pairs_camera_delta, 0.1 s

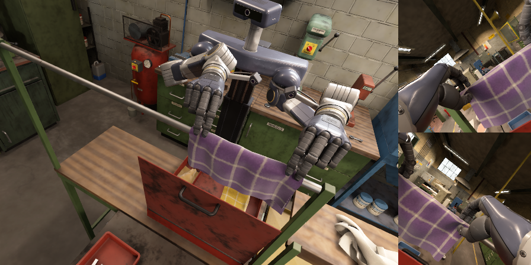R 6 -5 454, -28 96 -6, -7 -8 -99, 13, tips 16 35 123, 23 63 125, 6 62 125, -10 43 56, -22 42 51. L 181 74 404, -50 87 0, 30 18 94, 13, tips 16 -33 124, 24 -62 125, 6 -61 125, -10 -43 56, -22 -42 51. Base. Camera 873, 15 -73 -66

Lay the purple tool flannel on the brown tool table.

R: position x=+1 y=-4 z=+1 grip=-12 thumb thumb_x=+0 thumb_y=+5 thumb_z=-2 index index_x=+0 index_y=-5 index_z=-2 middle middle_x=+0 middle_y=-5 middle_z=-2 ring ring_x=+0 ring_y=+0 ring_z=+0 little little_x=+0 little_y=+0 little_z=+0 | L: position x=+1 y=-5 z=+0 rotation rx=+0.0 ry=+0.0 rz=+0.0 grip=-13 thumb thumb_x=+1 thumb_y=-14 thumb_z=-4 index index_x=-1 index_y=+7 index_z=-2 middle middle_x=+0 middle_y=+5 middle_z=-2 ring ring_x=+0 ring_y=+0 ring_z=-1 little little_x=+0 little_y=+0 little_z=+0 | base forward=+0 left=+0 turn_left=+0.0
